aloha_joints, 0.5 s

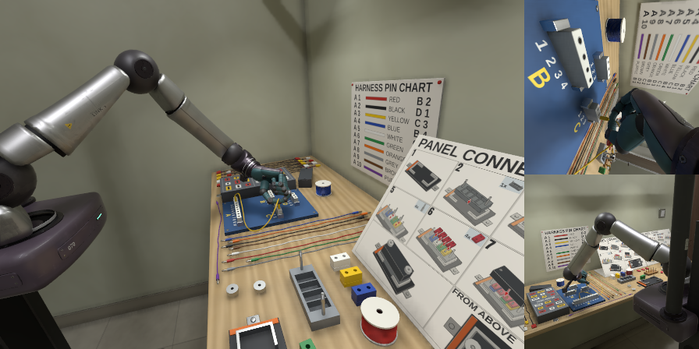R joints -37 62 -4 79 -74 60 70, 614 146 58, 0 -79 -62, 100 0 1, 0, tips 18 40 105, 20 50 106, 7 45 63, -10 43 56, -22 42 51. Torso joints 663. Base. Camera 482 -495 405, 13 93 -35, 98 -18 -12
[-0.641, 1.076, -0.067, 1.372, -1.291, 1.048, 1.213, 0.00, 0.018, 0.040, 0.105, 0.020, 0.050, 0.106, 0.007, 0.045, 0.063, -0.010, 0.043, 0.056, -0.022, 0.042, 0.051, 0.663, 0.000, 0.000, 0.000]

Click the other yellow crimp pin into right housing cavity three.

[-0.640, 1.076, -0.065, 1.369, -1.281, 1.050, 1.197, 0.00, 0.021, 0.058, 0.094, 0.023, 0.034, 0.094, 0.007, 0.044, 0.063, -0.010, 0.043, 0.056, -0.021, 0.042, 0.050, 0.662, 0.000, 0.000, 0.000]
